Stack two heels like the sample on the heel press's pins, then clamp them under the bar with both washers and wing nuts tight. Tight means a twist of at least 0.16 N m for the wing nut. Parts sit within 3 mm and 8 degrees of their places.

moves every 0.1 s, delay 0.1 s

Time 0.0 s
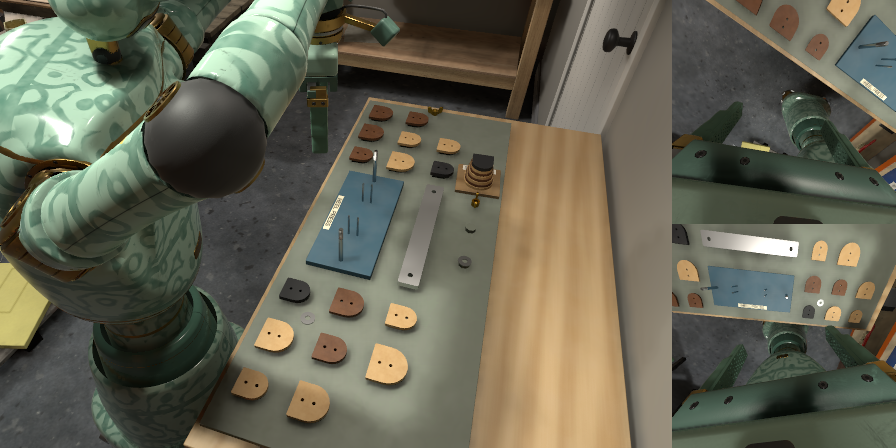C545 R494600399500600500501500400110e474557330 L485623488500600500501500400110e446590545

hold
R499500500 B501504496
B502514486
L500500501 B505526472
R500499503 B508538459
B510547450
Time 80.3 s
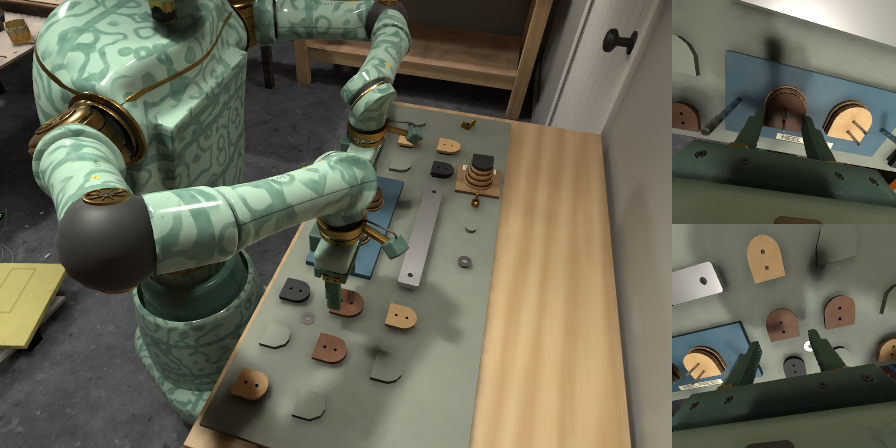C545 R502659373500600500469500405066e449583327 L513662434500600500469500405050e525606505

hold
hold
hold
hold
L499493500
L499485500e501493500
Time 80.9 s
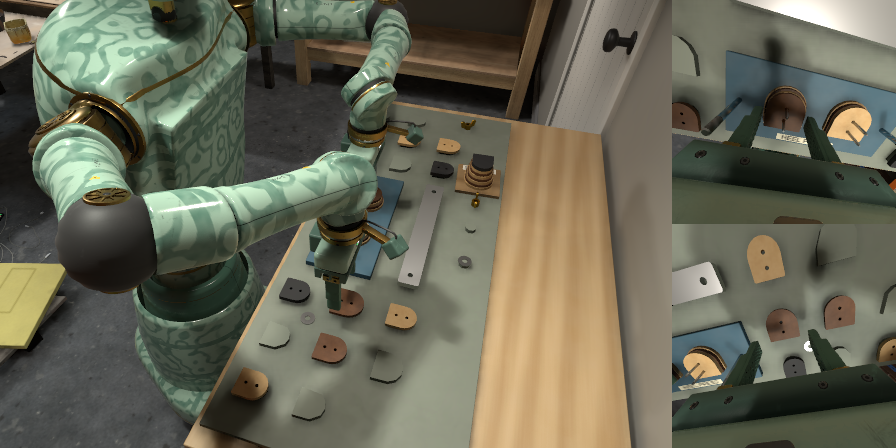C545 R502659373500600500469500405066e449583327 L513662434500600501469500405059e525606505

L499475500
L500467501
L505463511
L511466523
L517478536
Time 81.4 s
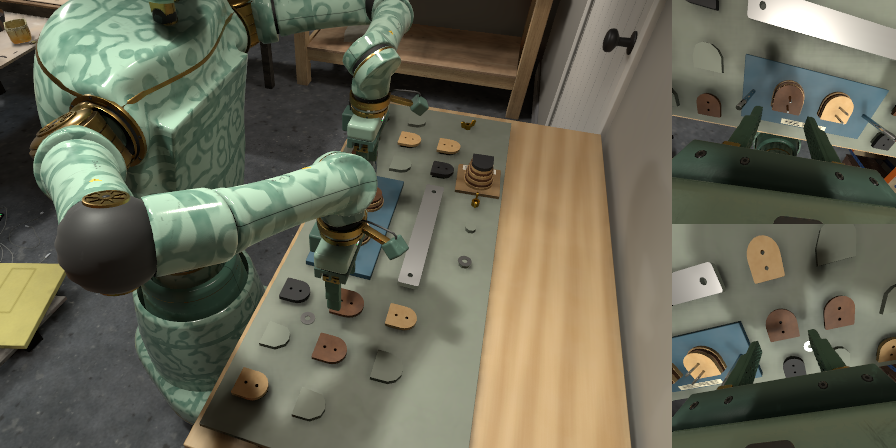C545 R502659373500600500469500405066e449583327 L515647437500600500469500405059e525597507

L521491543500500500505e495502543
L522499545e493509545
L522503545e491510543
L522507546e488511542
L523511548e485514541
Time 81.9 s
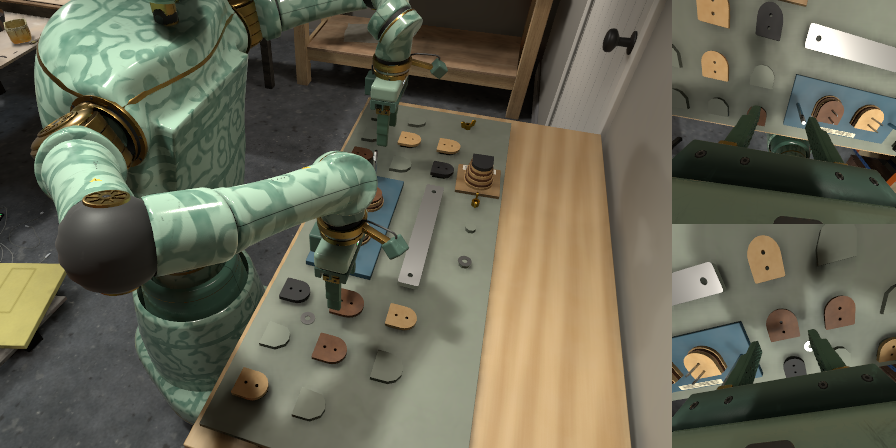C545 R502659373500600500469500405066e449583327 L526643459500600500469500405064e521596529

L522513548e483515539
L520516546501500500503
L518517540
L516517533501500499495
L511517524
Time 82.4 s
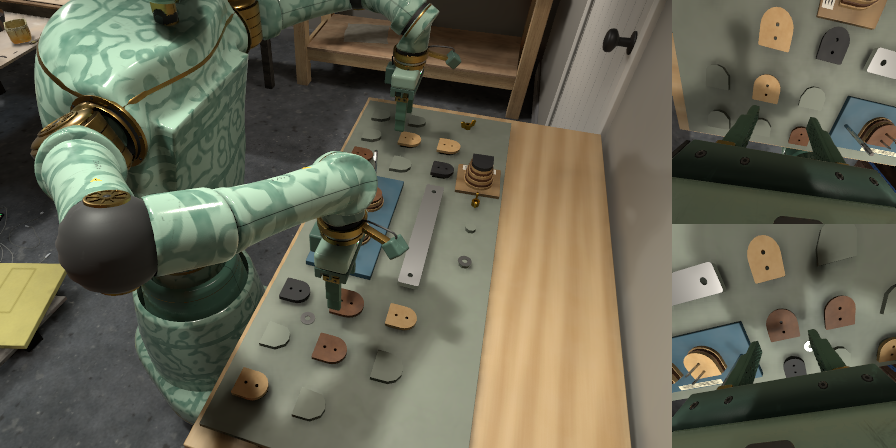C545 R502659373500600500469500405066e449583327 L537651483500600500468500405067e512604549

L506516515
L503513508500500500500
L501510503
hold
L499501499
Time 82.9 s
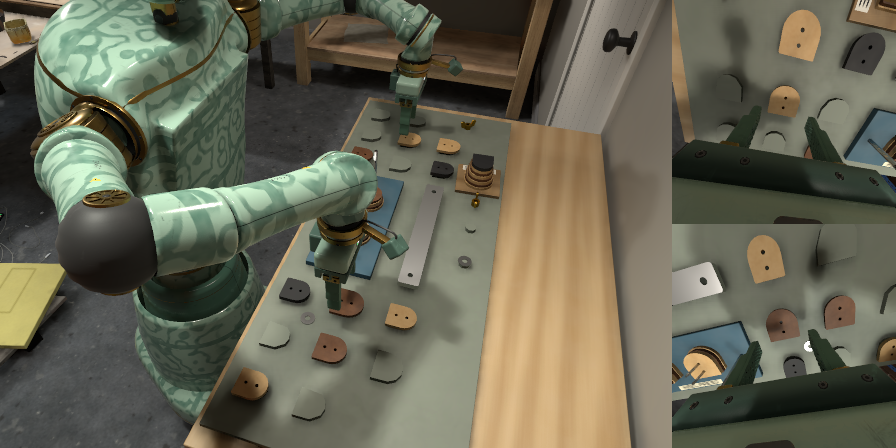C545 R502659373500600500469500405066e449583327 L540659488500600500468500405062e508609554

hold
L499500500
hold
hold
R500505500500501500496
R500511500500501500494
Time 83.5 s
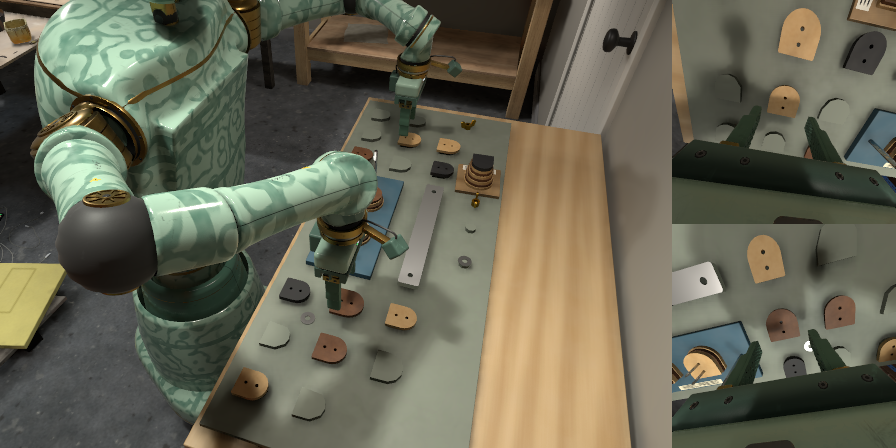C545 R502659373500600500469500405065e449583327 L540659488500600500468500405062e509609554

R500516500
R500517501
R499515501
R499511501
R499507500
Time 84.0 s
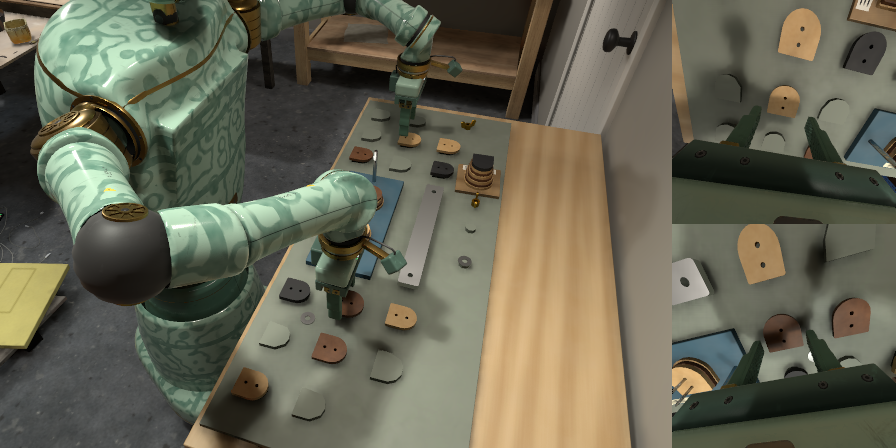C545 R502667373500600500468500405060e451587327 L540659488500600500468500405062e509609554

R499504500
hold
hold
R500499500499500500483
hold
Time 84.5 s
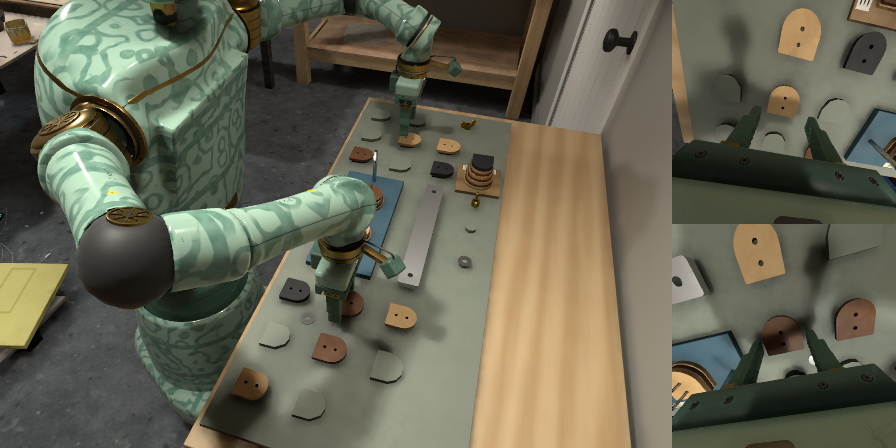C545 R502669373500600500468500405055e451588327 L540659488500600500468500405062e509609554

R499500500500500500500
R499500500
hold
R500499500500500500490
hold
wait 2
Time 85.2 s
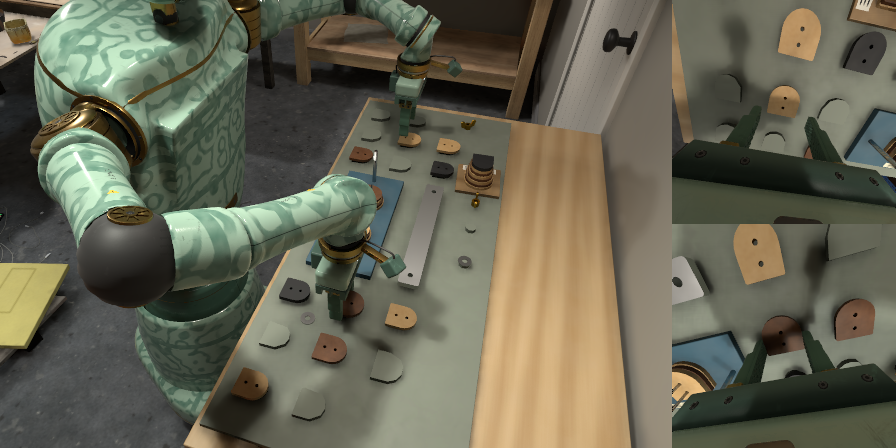C545 R502669373500600499468499405050e451588327 L540659488500600500468500405062e508609554

R499494501
R499486500
R499476500
R499467500
R500459502
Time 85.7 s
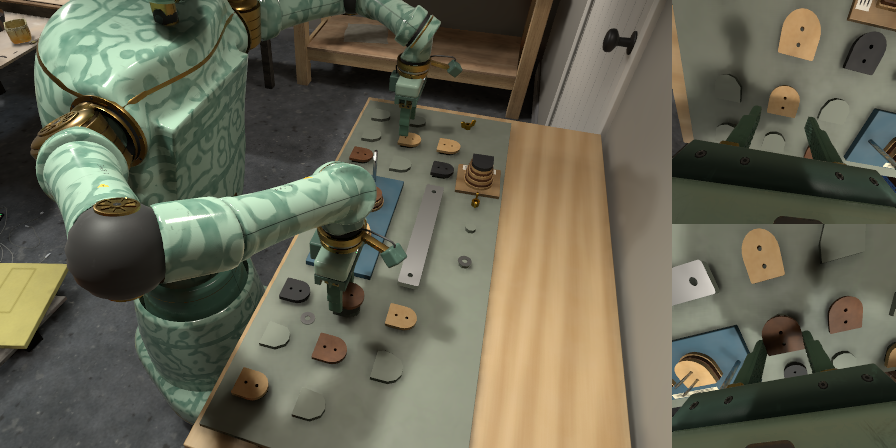C545 R502661373500600499468499405050e450585327 L540659488500600500468500405062e508609554

R501456505
R503463519e505477513
R504474534
R504487544
R503496548
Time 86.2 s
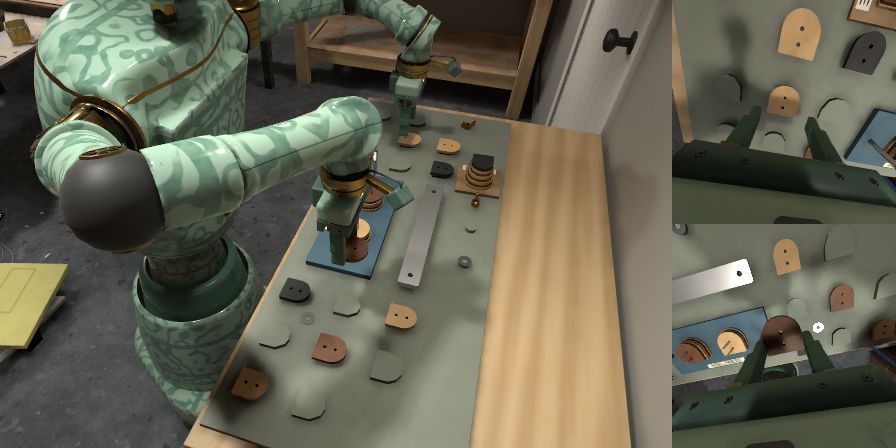C545 R503643383500600499468499405050e451574332 L540659488500600500468500405062e509609554

R504500549
R505501548
R504507543
R503514535
R502519522
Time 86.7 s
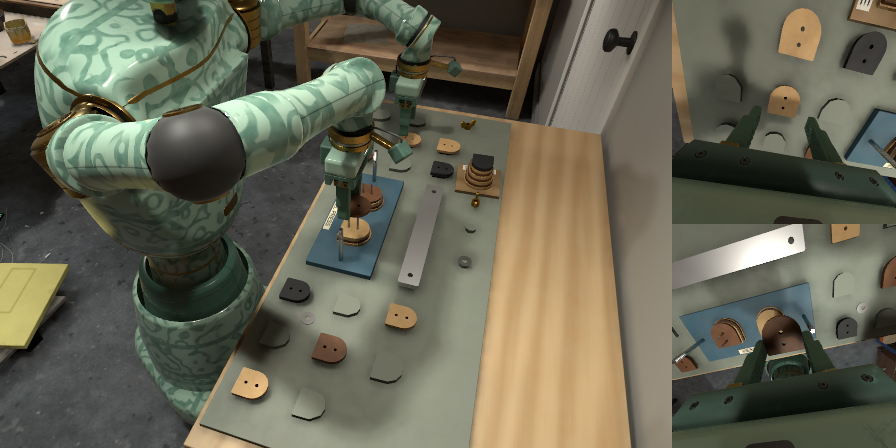C545 R505645407500600499468498405050e466573347 L540659488500600500468500405062e509609554

R500520510501500500500
R499516503
R500510501
R500505500
R499502500
